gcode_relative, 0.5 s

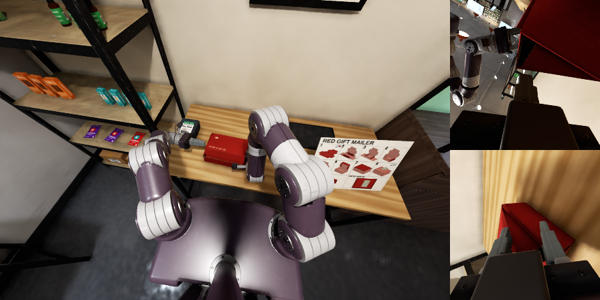R 442 -79 106, 77 2 -64, -59 -36 -72, 47. L 469 192 138, -8 -100 -1, 94 -7 -32, 0. Base. Camera 12 11 829, 53 6 -85, 12 -99 0

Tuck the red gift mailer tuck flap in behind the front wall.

T1 G91 G1 X-2.0 Y-13.9 Z20.5 A0.0 B0.0 C-0.3 S47.4
T2 G91 G1 X-8.0 Y-39.3 Z-21.3 A-0.6 B-6.7 C-1.0 S0.0
